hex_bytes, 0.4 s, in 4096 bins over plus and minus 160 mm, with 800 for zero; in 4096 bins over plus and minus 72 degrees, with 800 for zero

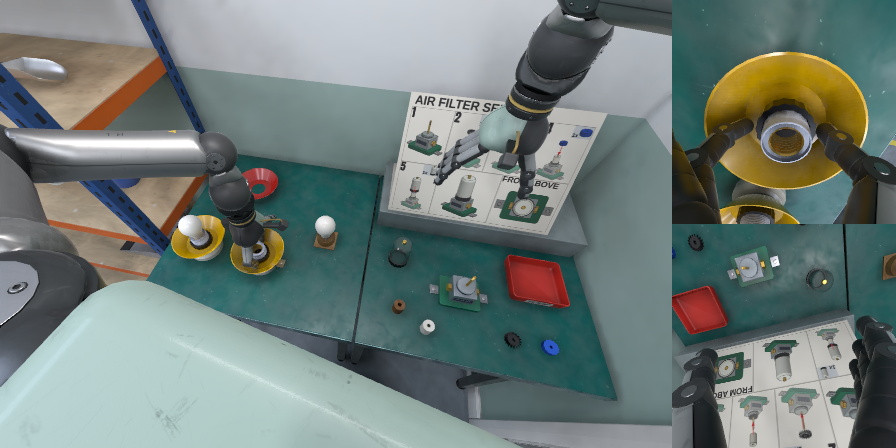R 272 378 359, 0 100 0, -93 0 37, 126, tips 0 -75 145, 23 74 147, 0 74 147, -23 74 147. L -205 639 357, 0 100 0, -7 0 -100, 60, tips 0 41 145, 23 -102 129, 0 -37 146, -23 -102 130. Base. Camera 1491, 0 82 57, 100 0 0

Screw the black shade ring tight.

800800800800800800000800800800800800800800800800800800800800800800800800800AEB8007DC8018007D47D78007FF80A8007E47F4800800800
